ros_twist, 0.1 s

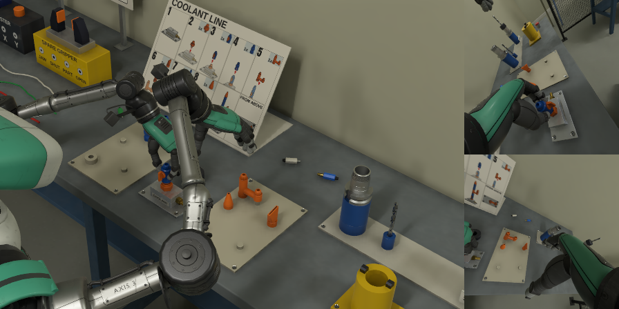R 558 -6 277, 0 0 -100, 100 0 0, 96, tips 15 -12 123, 21 106 124, 4 106 125, -13 107 122, -28 104 102. L 534 194 88, -1 0 -100, -51 86 1, 16, tips 16 -31 124, 24 -62 125, 5 -61 125, -10 -43 56, -22 -41 51. Camera -70 -1083 1249, 41 67 -62, 86 -50 3

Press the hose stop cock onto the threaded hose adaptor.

right_twist: {linear: {x: 0.000, y: 0.000, z: 0.000}, angular: {x: 0.00, y: 0.00, z: 0.00}}
right_gripper: {position: 0.096}
right_thumb: {thumb_x: 0.000, thumb_y: 0.000, thumb_z: 0.000}
right_index: {index_x: 0.000, index_y: 0.000, index_z: 0.000}
right_middle: {middle_x: 0.000, middle_y: 0.000, middle_z: 0.000}
right_ring: {ring_x: 0.000, ring_y: 0.000, ring_z: 0.000}
right_little: {little_x: 0.000, little_y: 0.000, little_z: 0.000}
left_twist: {linear: {x: 0.000, y: 0.000, z: 0.000}, angular: {x: 0.00, y: 0.00, z: 0.00}}
left_gripper: {position: 0.001}
left_thumb: {thumb_x: 0.000, thumb_y: 0.000, thumb_z: 0.000}
left_index: {index_x: 0.000, index_y: 0.000, index_z: 0.000}
left_middle: {middle_x: 0.000, middle_y: 0.000, middle_z: 0.000}
left_ring: {ring_x: 0.000, ring_y: 0.000, ring_z: 0.000}
left_little: {little_x: 0.000, little_y: 0.000, little_z: 0.000}
